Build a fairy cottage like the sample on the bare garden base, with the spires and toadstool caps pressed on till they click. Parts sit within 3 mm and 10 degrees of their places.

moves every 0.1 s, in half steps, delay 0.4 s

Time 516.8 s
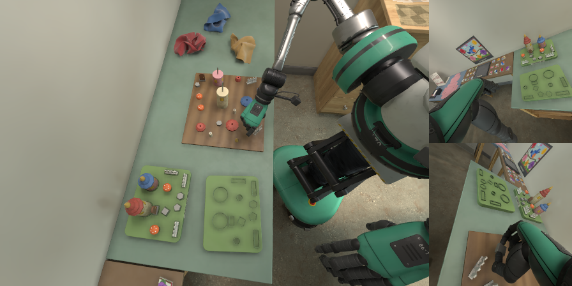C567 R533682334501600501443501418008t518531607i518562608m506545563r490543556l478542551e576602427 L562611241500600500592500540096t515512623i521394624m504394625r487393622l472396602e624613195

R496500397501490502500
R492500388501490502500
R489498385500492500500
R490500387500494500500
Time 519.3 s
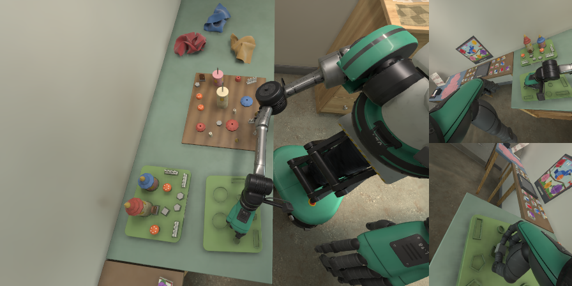C567 R518692250500600501455501411008t518531607i518562608m506545563r490543556l478542551e546652354 L562611241500600500592500540096t515512623i521394624m504394625r487393622l472396602e625613195

R498506501e498494501
R501506502
hold
hold
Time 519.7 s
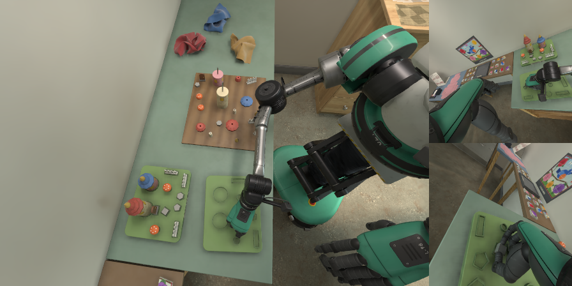C567 R518695250500600501456501410008t518531607i518562608m506545563r490543556l478542551e546650355 L562611241500600500592500540096t515512623i521394624m504394625r487393622l472396602e625613195

R500502500t500502499i501496499
Rt500501500i500499500
Rt500499500i500501500
Rt500498500i500502500
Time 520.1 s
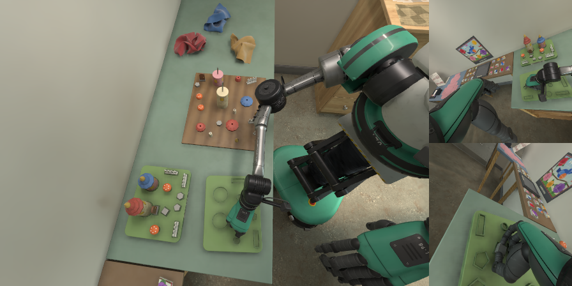C567 R518696250500600501456501410008t518531607i518562608m506545563r490543556l478542551e546650355 L562611241500600500592500540096t515512623i521394624m504394625r487393622l472396602e625613195

Rt500497499i500503500
R500500500t499497499i499504500
Rt499494500i498508500m500499504r500500503l500499503
Rt499497500i498508500m500499506r500499504
Ri500504500m500500506r500497504l501498506
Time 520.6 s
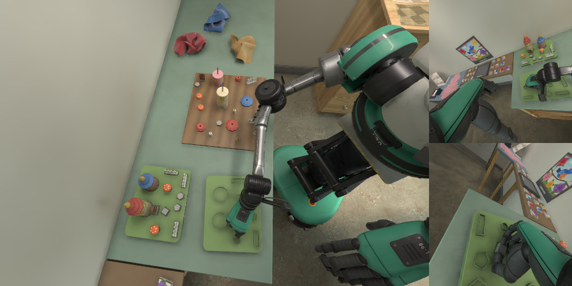C567 R518696250500600501456501410010t518529607i518563608m506545563r490543556l478542551e546650355 L562611241500600500592500540096t515512623i521394624m504394625r487393622l472396602e625613195

Ri500499500m500500506r500499505l500499503
R500492500m500500505l500500503
R500482500m500499504r500500504l500500502
R497466508r500500503l501499503
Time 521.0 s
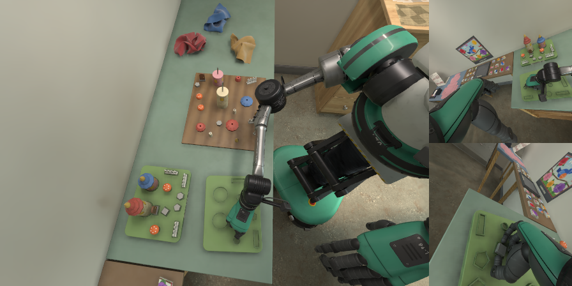C567 R518696250500600501456501410019t517524606i517571607m506544567r490542559l478541554e546650355 L562611241500600500592500540096t515512623i521394624m504394625r487393622l472396602e625613195

R491450524500502500500t500503499i500497499m499500500r500500501l501499501
R483444551500506500500t500502500i500498500m500500501r500500501l501500501
R475452578500510500500m500500501
R468464597500510500500t500503499i500497499m500500498r500500499l500500499
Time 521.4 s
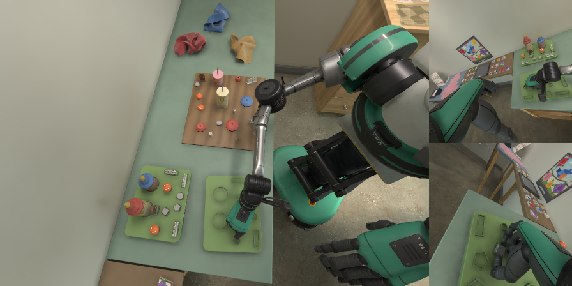C567 R518694250500600501456501410018t517524606i517569608m506543573r490540564l478540558e545649355 L562611241500600500592500540096t515512623i521394624m504394625r487393622l472396602e625613195

R465476605502510499500t500499500i500499500m500501500r500500501l500500501
R464484607502512499500t500499501i500501501m500500501r500500501l500500501e511492589
R465488609500512500500r500500501
R465492609499512498500i500501500
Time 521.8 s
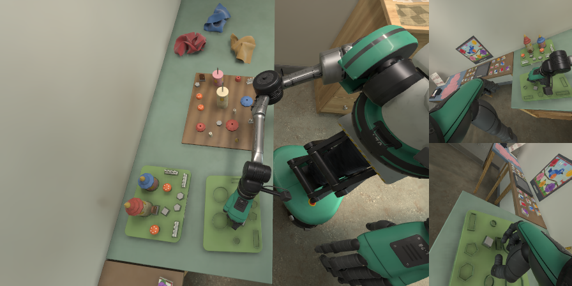C567 R514683262499600500451500413014t517526606i517567607m506543574r490540566l479539559e543645369 L562611241500600500592500540096t515512623i521394624m504394625r487393622l472396602e625613195

R465494609499512498500
R465498609502510499500
R465502609502510499500
R464504607500512500500
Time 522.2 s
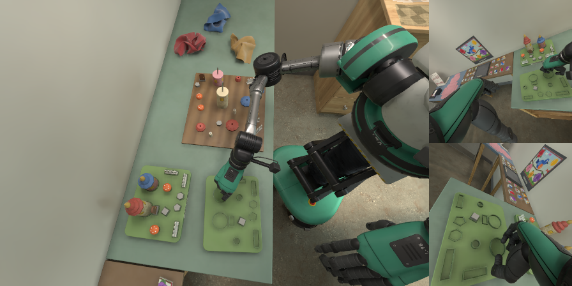C567 R507680285499600500445500417015t517526607i517568608m506543574r490540566l479539560e546643388 L562611241500600500592500540096t515512623i521394624m504394625r487393622l472396602e625613195

R464508607500512500500
R463510606500512500500
R467516604499512498500
R471522593499510498500
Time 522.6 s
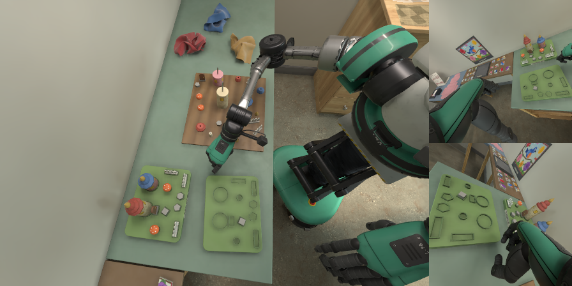C567 R499680307500600500438500422015t517526607i517568608m506543575r490540566l479539560e553638404 L562611241500600500592500540096t515512623i521394624m504394625r487393622l472396602e625613195

R475526577500508500500
R480526555502506499500e515482520
R489524531e504480509
R495514513e500484504
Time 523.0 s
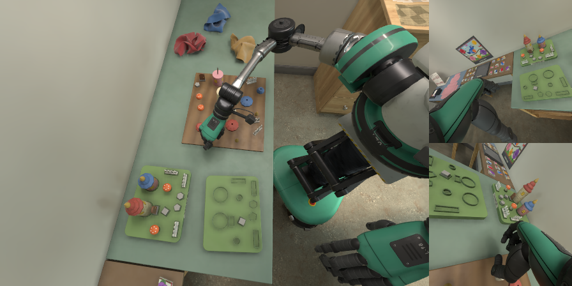C567 R492683329500600499431500427015t517526607i517568608m506543575r490540566l479539560e560632416 L562611241500600500592500540096t515512623i521394624m504394625r487393622l472396602e625613195

R500506504
hold
hold
hold
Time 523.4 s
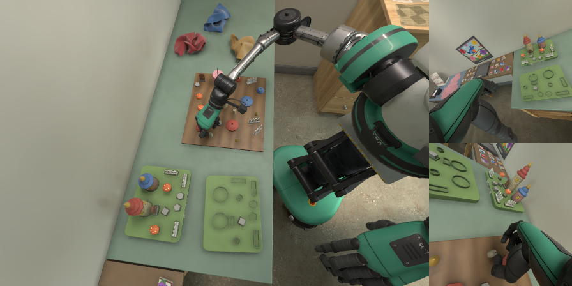C567 R488688339501600500429500429015t517526607i517568608m506543575r490540566l479539560e562629418 L562611241500600500592500540096t515512623i521394624m504394625r487393622l472396602e625613195

R500508500
R500518500
R500528500
R500532500
R500530500
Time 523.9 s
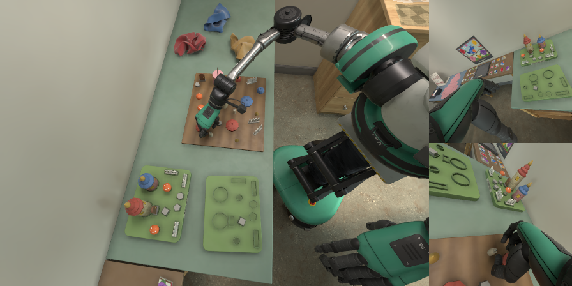C567 R488688340500600500429500429015t517526607i517568608m506543575r490540566l479539560e562629418 L562611241500600500592500540096t515512623i521394624m504394625r487393622l472396602e625613195

R502524499t501503500i500497500
R502516499t501505500i501495500
hold
Ri500495500
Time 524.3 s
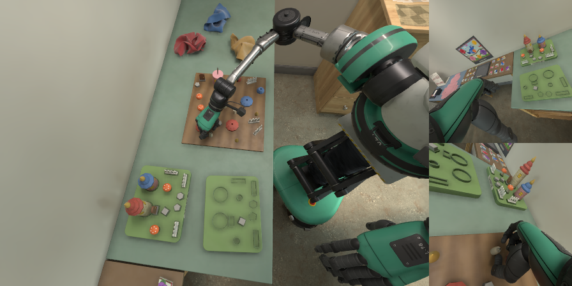C567 R488694340501600500429501429015t517526607i517568608m506543575r490540566l479539560e562631417 L562611241500600500592500540096t515512623i521394624m504394625r487393622l472396602e625613195

R500500500i500495500
Rt500502499i500495500
Rt500503500i501495500
Rt500500499i500499499
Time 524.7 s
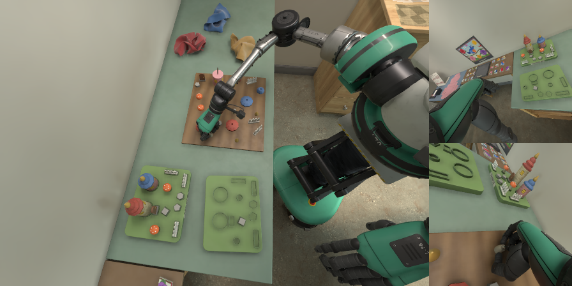C567 R488697340501600500429501429008t518530607i518563608m506543575r490540566l479539560e561631417 L562611241500600500592500540096t515512623i521394624m504394625r487393622l472396602e625613195

Rt500503498i501497498m500500498r500500498l500500498
Rt500506497i501494496m500500497r500500497
Rt501507497i501493496m500500497r500500497l501500497
R500498500t501507497i502491496m500500497r500500497
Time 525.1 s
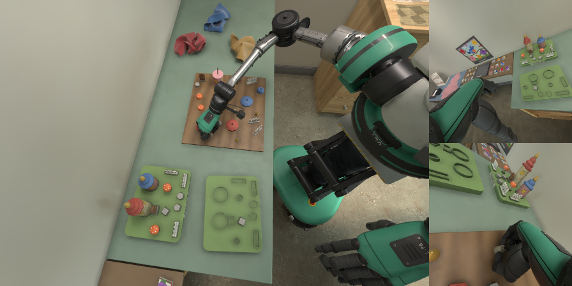C567 R488697340500600500429500429005t518532607i518559609m506543575r490540566l479539560e561631417 L562611241500600500592500540096t515512623i521394624m504394625r487393622l472396602e625613195

R501492502i502491496m500500497r500500497l501501497
R500482500m500500497r500500497
R502468490t500508496m500500497r500500497l500500498e496484500
R507458475m500500497r500501497l500500498e491488495
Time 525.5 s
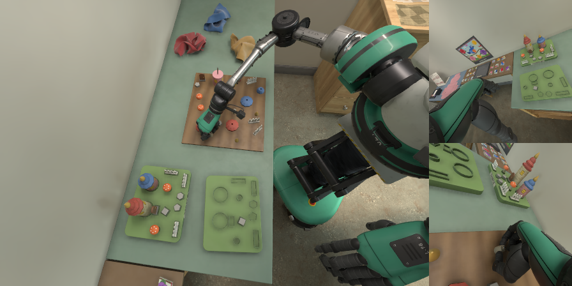C567 R488697340500600500429500429004t518532606i518559608m506543571r490540563l479539557e561631417 L562611241500600500592500540096t515512623i521394624m504394625r487393622l472396602e625613195

R510454452
R517460429m500500497r500501498l500501498
R520466411
R522474401
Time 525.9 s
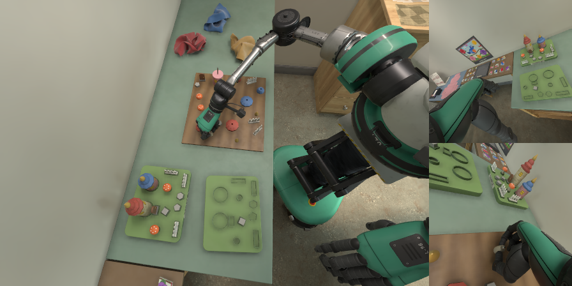C567 R489693338500600500429500429004t518532607i519559608m506543567r490540560l479540554e561629417 L562611241500600500592500540096t515512623i521394624m504394625r487393622l472396602e625613195

R522476396500498500500m500501499r499501499l500501499
R522480396
R522486396
R522492396
